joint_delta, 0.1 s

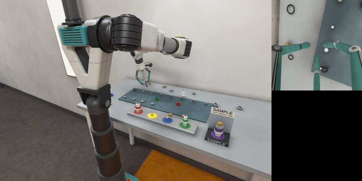R joints 72 21 -85 88 -124 85 91, 568 13 77, 28 -7 -96, -88 38 -28, 40, tips 0 -27 199, 23 13 199, -23 13 199. Torso joints 503. Base. Camera -466 -507 561, 78 47 -42, 48 -87 -8

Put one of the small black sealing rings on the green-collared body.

R505450476527463508504501i500500500m500500500 B500500500
